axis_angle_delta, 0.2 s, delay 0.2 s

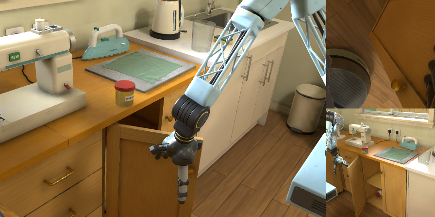R 520 293 762, 19 -13 -97, 78 -58 23, 152, tips 0 -92 176, 30 90 178, 0 90 178, -30 90 178. Camera 44 1098 1499, 49 -73 -47, -80 -59 8

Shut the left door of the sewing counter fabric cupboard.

position: 2.9 -7.9 0.0; rotation: -0.03 0.01 1.00 10.1; thumb: 0.0 -0.1 0.0; index: 0.0 0.0 0.0; middle: 0.0 0.0 0.0; ring: 0.0 0.1 0.0
